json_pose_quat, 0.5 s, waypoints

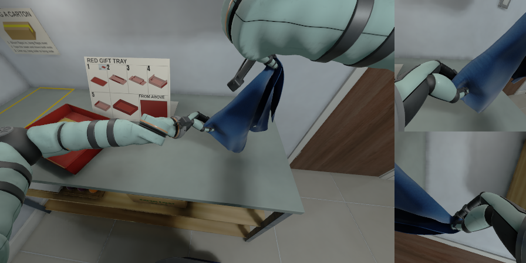R 559 -107 1158, 34 -69 -65, 93 35 11, 0, tips 12 31 106, 18 41 105, 3 38 106. L 531 20 951, 5 -83 -55, -100 -6 -1, 0, tips 14 -35 102, 18 -47 105, 4 -46 104. Base. Head 8 36. Camera 179 13 1312, 67 11 -73, 14 -99 -3
{"right": {"position": [0.559, -0.107, 1.158], "rotation": [0.373, 0.534, 0.733, -0.197], "gripper": 0.000, "thumb": [0.012, 0.031, 0.106], "index": [0.018, 0.041, 0.105], "middle": [0.003, 0.038, 0.106]}, "left": {"position": [0.531, 0.020, 0.951], "rotation": [0.321, 0.640, -0.606, 0.346], "gripper": 0.000, "thumb": [0.014, -0.035, 0.102], "index": [0.018, -0.047, 0.105], "middle": [0.004, -0.046, 0.104]}, "base": [0.000, 0.000, 0.000], "head": [0.138, 0.629]}

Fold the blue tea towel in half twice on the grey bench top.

{"right": {"position": [0.549, -0.112, 1.137], "rotation": [0.310, 0.583, 0.740, -0.130], "thumb": [0.015, 0.053, 0.097], "index": [0.016, 0.029, 0.100], "middle": [0.004, 0.032, 0.102]}, "left": {"position": [0.527, 0.062, 0.968], "rotation": [0.230, 0.669, -0.644, 0.291], "thumb": [0.014, -0.047, 0.097], "index": [0.017, -0.037, 0.101], "middle": [0.004, -0.043, 0.103]}}
